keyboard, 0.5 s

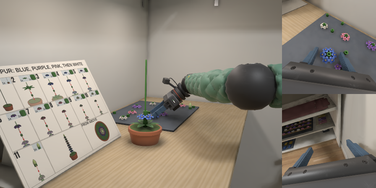R 703 517 1229, -74 54 40, 47 0 88, 110. L 58 297 1148, -77 64 3, 4 0 100, 68. Base. Camera 1082, 0 18 98, 100 -1 0

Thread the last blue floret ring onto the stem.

L> r1 x21
